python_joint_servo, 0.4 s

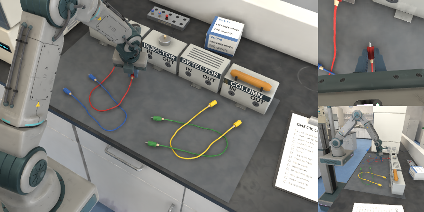R joints -11 37 -11 109 28 24 -44, 595 41 858, 22 9 -97, 37 -93 0, 13. Torso joints 505. Base. Camera -118 -475 1804, 53 30 -79, 52 -85 3
arm.servo_j([-0.194, 0.638, -0.193, 1.902, 0.489, 0.422, -0.762])
arm.gripper.move(0.013)
torso.move(0.505)
base.move(0.000, 0.000, 0.000)

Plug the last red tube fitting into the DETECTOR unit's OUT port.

arm.servo_j([-0.103, 0.604, -0.254, 1.854, 0.472, 0.513, -0.740])
arm.gripper.move(0.000)
